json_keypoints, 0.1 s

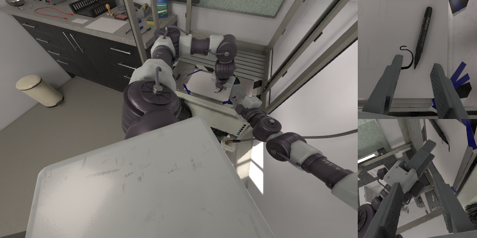R 481 349 126, 17 96 -22, -14 -20 -97, 45. L 513 478 51, 41 29 -87, 57 -82 0, 43. Camera 79 67 568, 18 48 -86, 93 -36 0
{"right": {"points": [460.7, 234.1, 152.1, 485.3, 355.8, 157.5, 476.3, 343.0, 94.2]}, "left": {"points": [463.4, 444.0, 154.9, 530.4, 452.6, 51.0, 494.6, 503.9, 50.9]}}

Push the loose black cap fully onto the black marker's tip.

{"right": {"points": [460.4, 234.5, 152.0, 485.0, 356.3, 157.4, 476.1, 343.4, 94.0]}, "left": {"points": [492.6, 463.5, 147.6, 555.5, 477.5, 43.6, 528.3, 517.1, 43.6]}}
